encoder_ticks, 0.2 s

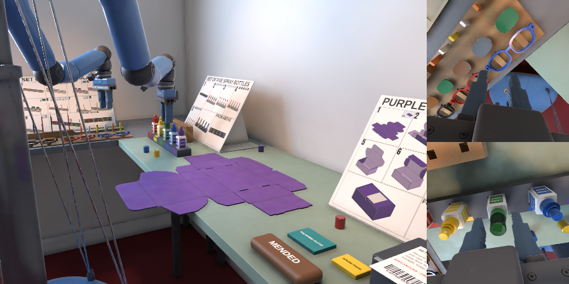R joints -20 25 74 0 -99 57, 556 -38 110, 0 0 -100, -59 -81 0, 38. L joints 9 21 86 0 -108 -10, 554 287 146, 0 0 -100, -3 -100 0, 30. Torso joints 709. Base. Camera -612 -866 366, 86 45 -24, 47 -89 -1
1816,2337,2885,2050,922,2691,38,2146,2290,3030,2049,822,1930,30,709,0,0,2048

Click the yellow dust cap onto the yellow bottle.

1816,2336,2890,2050,918,2691,38,2144,2287,3035,2048,823,1931,30,709,0,0,2048
